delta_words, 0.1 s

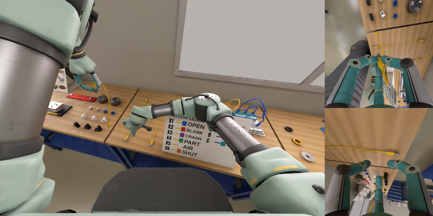R -193 571 381, -39 87 30, -70 -6 -71, 45, tips 0 -30 146, 26 16 146, -26 15 147. L -325 309 430, 0 100 0, -14 0 99, 7, tips 0 14 144, 9 -4 143, -9 -5 143. Base. Head 0 46. Camera 683, 0 72 69, 100 0 0

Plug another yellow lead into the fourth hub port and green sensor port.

R left 9 down 3 away 7 tipaway 0 close 1t500500500i500500500m500500500 L right 1 down 30 away 1 tipaway 0 open 17t500472481i475518478m525523475 B500500500
